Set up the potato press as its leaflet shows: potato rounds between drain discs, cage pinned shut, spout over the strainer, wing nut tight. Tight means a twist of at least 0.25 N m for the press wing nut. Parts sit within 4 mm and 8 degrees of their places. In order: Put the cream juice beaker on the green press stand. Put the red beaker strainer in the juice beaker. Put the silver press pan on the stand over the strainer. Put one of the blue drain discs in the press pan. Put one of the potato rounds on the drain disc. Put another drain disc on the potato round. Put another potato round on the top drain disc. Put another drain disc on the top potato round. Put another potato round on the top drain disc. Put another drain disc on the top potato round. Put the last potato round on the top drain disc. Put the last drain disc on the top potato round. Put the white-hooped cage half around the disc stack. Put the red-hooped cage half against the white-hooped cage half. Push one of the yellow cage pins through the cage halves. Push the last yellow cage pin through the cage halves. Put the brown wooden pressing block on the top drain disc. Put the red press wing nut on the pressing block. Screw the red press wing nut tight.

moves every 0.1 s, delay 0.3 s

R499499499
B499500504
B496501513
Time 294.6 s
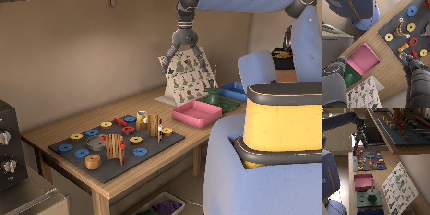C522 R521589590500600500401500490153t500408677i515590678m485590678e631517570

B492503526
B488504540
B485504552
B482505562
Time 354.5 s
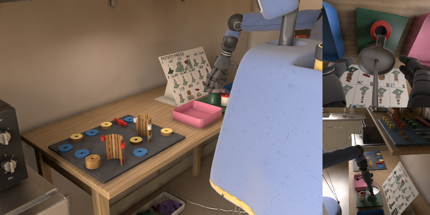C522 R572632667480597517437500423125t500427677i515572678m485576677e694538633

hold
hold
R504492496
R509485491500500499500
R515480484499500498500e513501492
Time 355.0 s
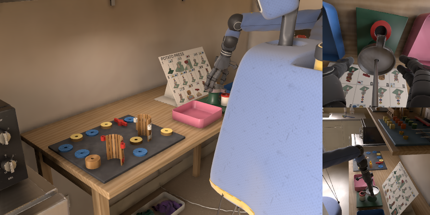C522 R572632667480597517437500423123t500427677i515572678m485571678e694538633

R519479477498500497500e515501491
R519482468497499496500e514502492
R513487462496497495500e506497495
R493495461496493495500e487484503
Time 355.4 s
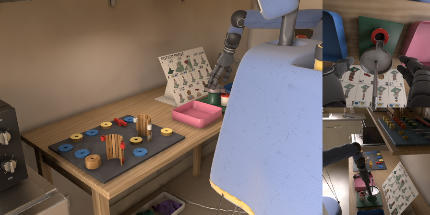C522 R577626663482597516437501423123t500427677i515572678m485571678e697538631

R472499462497489495500e468471510
R460501464497486495500e456466514
R459501463497486495500e454469513
R461502464497486496500e454473511
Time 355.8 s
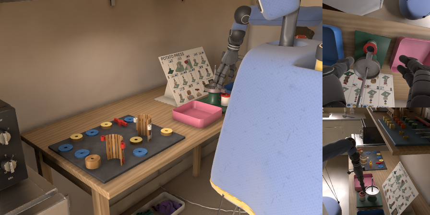C522 R578622648486598511442501419123t500427677i515572678m485571678e699536629

R462503465498487497500e454477510
R462502466497487497500e452478510
R460502466497486497500e449479509
R456503470498485498500e446483508
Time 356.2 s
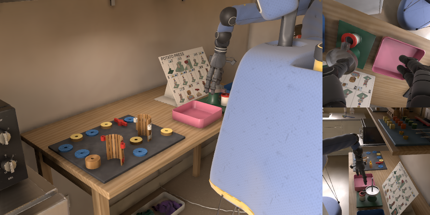C522 R562624634492599506459502409123t500427677i515572678m485571678e678520634

R453506476499484498500e445487507
R452507485499483499500e445491506
R452507491499483499500e448495505
R451507493499483500500e448497504
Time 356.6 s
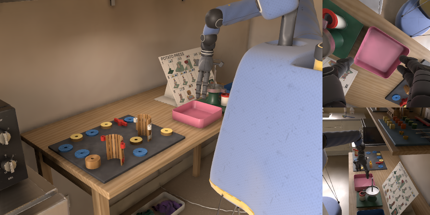C522 R546625621496600503478502402123t500427677i515572678m485571678e655510637

R450508491500483500500e447498502
R449507491500483500500e447499500
R448508491500483500500e445501498
R448507491500483500500e447501496
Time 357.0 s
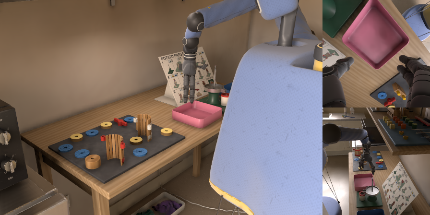C522 R526629618498600501502501400123t500427677i515572678m485571678e631506638

R450506490501483500500e449501494
R450506490501483500500e449502492
R448505491501483500500e448503490
R447505492500483500500e449504488
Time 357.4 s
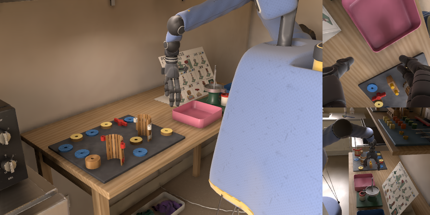C522 R505632614499600500526500404123t500427677i515572678m485571678e607504636

R448506492500483500500e450505486
R451508490501484500500e452507485
R453510488501485501500e453509485
R456510488501487501500e458510485
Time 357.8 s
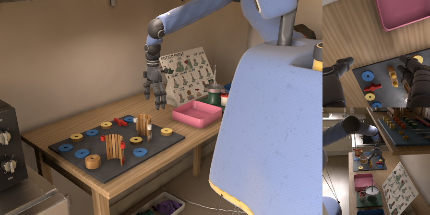C522 R483635611501600500549499413123t500427677i515572678m485571678e585504631

R461509489500489501500e463510486
R470507492500492501500
R478503495501494501500
R489501497
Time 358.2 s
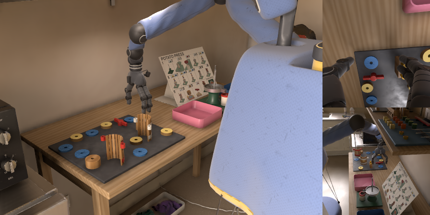C522 R464639606501600500566499425123t500427677i515572678m485571678e565507624

R496500498
R500499499500500501500
hold
hold
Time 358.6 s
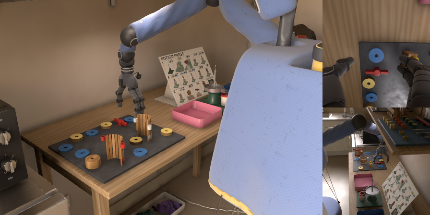C522 R456641605501600501572500430123t500427677i515572678m485571678e556509619

R500502498t500508500i500491500m500491500
R500506498t500511500i500487500m500488500
R500510498t500511500i500487500m500488500
R500513499t500507500i500487500m500488500
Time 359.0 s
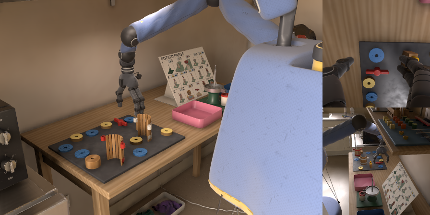C522 R456641605500600500572500430122t500427677i515572678m485571678e556509619

R501516499t500504500i500487500m500487500
R502517499t500504500i500488500m500488500
R501516499t500507500i500495500m500495500
R500514499t500509500i500495500m500495500
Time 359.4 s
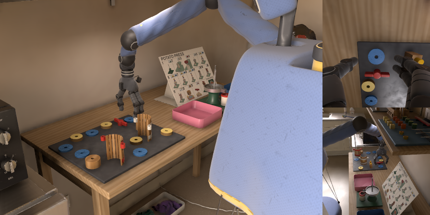C522 R456646605500600500572500430096t500439677i515556678m485557678e555512620

R499510499t500509500
R499507499t500499500i500499500m500499500
Rt500504500i500495500m500494500
Rt500511499i500489499m500488499
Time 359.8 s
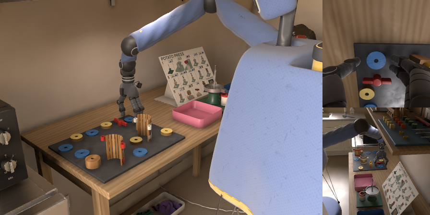C522 R456653605500600500572500430079t500446677i515547678m485548678e554516622

Rt500520497i500483498m500483498
Rt500521497i500485498m500485498
Rt500513498i500495500m500495500
Rt500505500i500493500m500493500
